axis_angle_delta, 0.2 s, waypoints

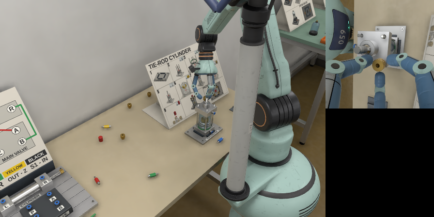R 327 -39 166, -38 28 -88, 83 -30 -46, 27, tips 0 -21 146, 19 10 147, -19 11 147. Base. Camera -421 741 916, 64 -47 -61, -60 -80 0

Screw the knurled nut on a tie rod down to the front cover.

position: 0.0 0.0 0.0; rotation: 0.38 -0.28 0.88 27.9; gripper: 2.6; index: 0.0 0.0 0.0; middle: 0.0 0.0 0.0
